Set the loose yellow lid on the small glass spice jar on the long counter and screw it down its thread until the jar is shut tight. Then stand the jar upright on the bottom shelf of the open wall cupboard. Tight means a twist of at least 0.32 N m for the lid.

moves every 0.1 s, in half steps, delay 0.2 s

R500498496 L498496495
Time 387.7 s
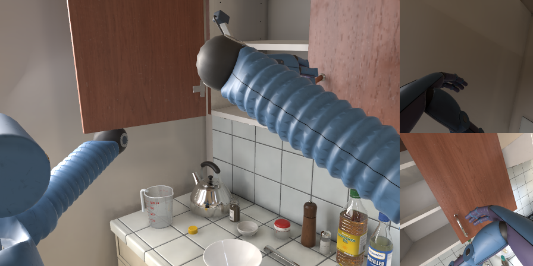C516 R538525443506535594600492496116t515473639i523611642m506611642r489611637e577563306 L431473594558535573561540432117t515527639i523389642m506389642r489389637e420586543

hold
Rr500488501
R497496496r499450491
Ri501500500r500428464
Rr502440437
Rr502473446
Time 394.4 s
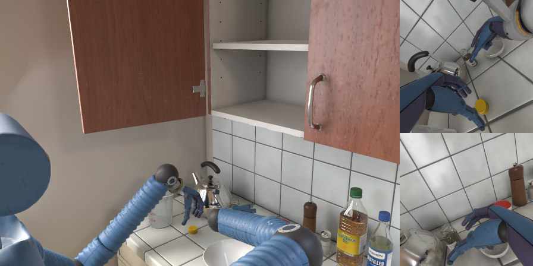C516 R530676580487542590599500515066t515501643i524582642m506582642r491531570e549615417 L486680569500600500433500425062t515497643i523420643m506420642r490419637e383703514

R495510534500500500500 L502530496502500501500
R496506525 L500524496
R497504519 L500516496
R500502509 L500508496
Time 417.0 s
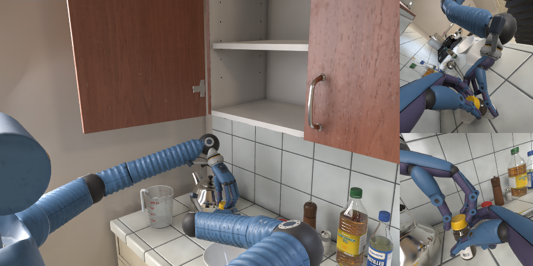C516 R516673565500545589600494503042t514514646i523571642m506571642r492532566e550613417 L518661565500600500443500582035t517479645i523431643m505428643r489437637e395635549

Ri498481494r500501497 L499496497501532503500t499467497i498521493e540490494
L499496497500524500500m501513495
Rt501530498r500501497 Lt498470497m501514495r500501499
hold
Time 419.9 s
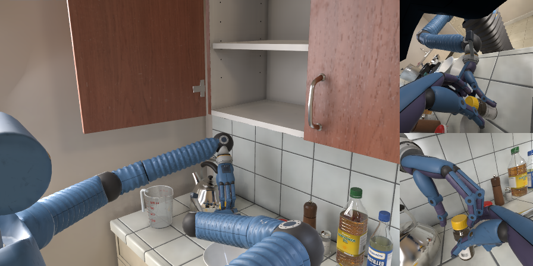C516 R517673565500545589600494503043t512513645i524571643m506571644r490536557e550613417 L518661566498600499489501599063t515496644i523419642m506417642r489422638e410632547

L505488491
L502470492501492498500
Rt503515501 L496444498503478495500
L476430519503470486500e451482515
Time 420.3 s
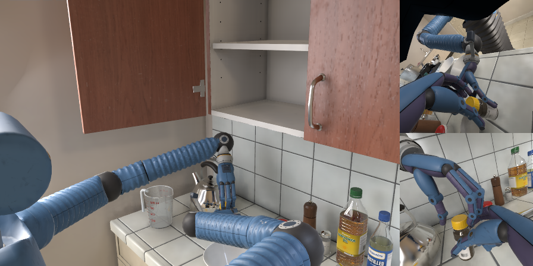C516 R517673566500545589600494503043t513513645i523572643m506571644r490536557e550613417 L519660565498600499489501599061t515496643i523421642m506420642r489420637e410632546

L451434540502472479500e423486518
R496480478500504500500e506506494 L442448549502480476500e420496514
R493456446498508499500e516474483 L452464543501486480500
R493438424498510499500e523452474 L472478526500492487500
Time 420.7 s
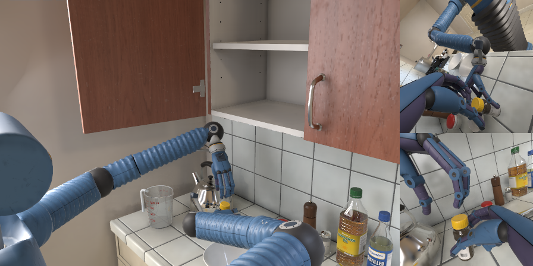C516 R517673565500545589600494503043t515514645i523572643m506571644r490536557e550613417 L514648570507600501471501596061t515496643i523421642m506421642r489420637e399629549

R493428419499510497500 L489486508
R497424426498512499500
R495414436496512498500
R495406445496510498500t500514500
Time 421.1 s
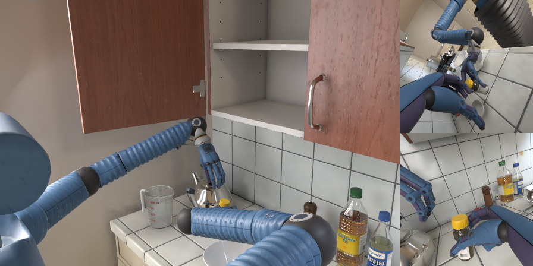C516 R516663552506545589600493496042t515514645i523572643m506571644r490536557e555604410 L508644576517598503465504594061t515496643i523421642m506421642r489420637e390628550

R497400451497510496500
R499396452497512496500 L497496496
R498394453498512499500
R499392454498510499500
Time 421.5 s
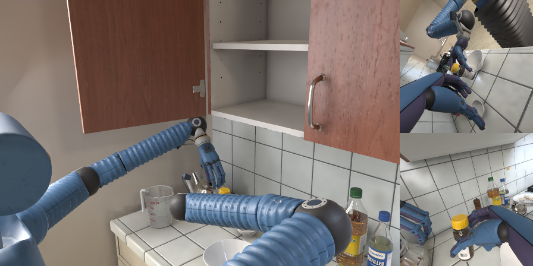C516 R516645540514547587599491489043t514513645i523571643m506571644r490536557e558592405 L508644576517598503465504594061t515496643i523421642m506421642r489420637e389628550

R500394453497510496500
R500394453497512496500
R499394454498512499500
R499394454498512499500e484424478
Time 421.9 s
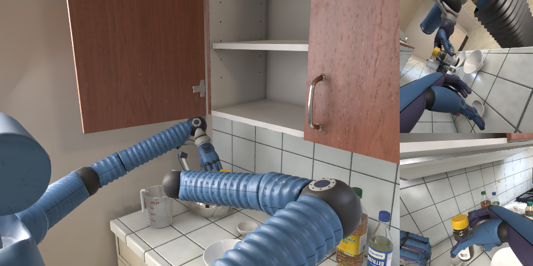C516 R516623531521548585598490481044t514513645i523571643m506571644r490536557e559579399 L508644576517598503465504594061t515496643i523421642m506421642r489420637e389628550

R498394453498512499500e477408474
R499392456497510496500e466392470
R502392458497510496500e469406470
R505392464496512498500e475432475
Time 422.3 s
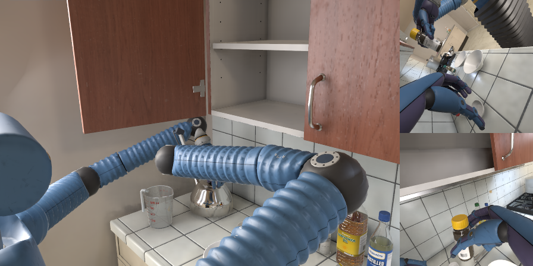C516 R517602521529549582596488473044t514513645i523571643m506571644r490536557e557563393 L508644576517598503465504594061t515496643i523421642m506421642r489420637e389629550

R508394472498512499500e472442480
R512392482498512499500e456420476
R513388489496510498500e452422479
R514388494497510496500
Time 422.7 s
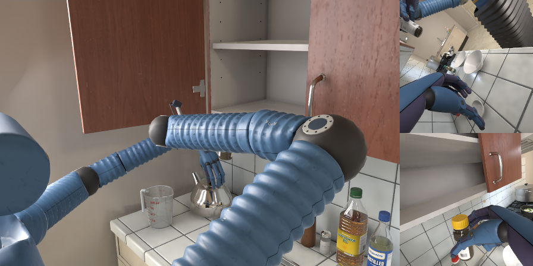C516 R518580514536550579593486466044t514513645i523572643m506571644r490536557e551545385 L508644576517598503465504594061t515496643i523421642m506421642r489420637e389629550

R522400498499510497500
R536416510499508497500
R549436524498506499500
R563462538500504500500
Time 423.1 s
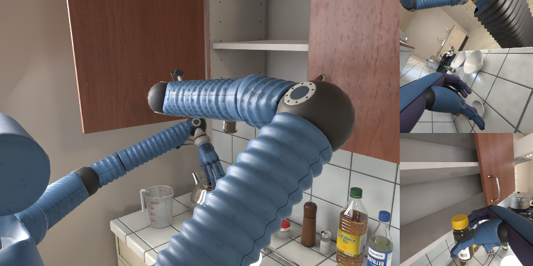C516 R522558514543550575590484459044t514513645i523571643m506571644r490536557e544531380 L508644576517598503465504594061t515496643i523421642m506421642r489420637e389628550

R575480551
R582492560
R582498560
R577500555t502515501m500489496
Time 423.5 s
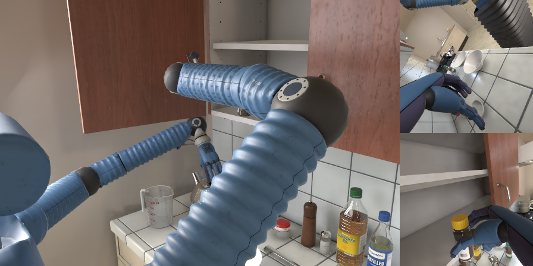C516 R535550522545551573589484456044t514513645i523572643m506571644r490536557e542531382 L508644576517598503465504594061t515496643i523421642m506421642r489420637e390629550

R570504551
R555506541
R538506527
R521504511
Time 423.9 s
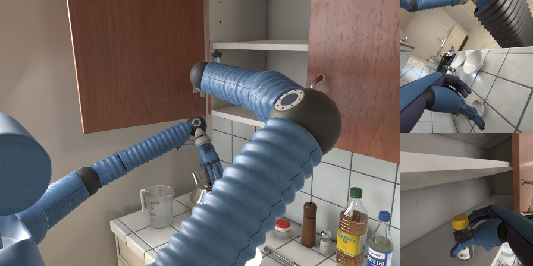C516 R552550535545551573589484456043t514513645i523572643m506571643r490536557e542537389 L508644576517598503465504594061t515496643i523421642m506421642r489420637e389628550

R506500501
hold
R498496495
hold
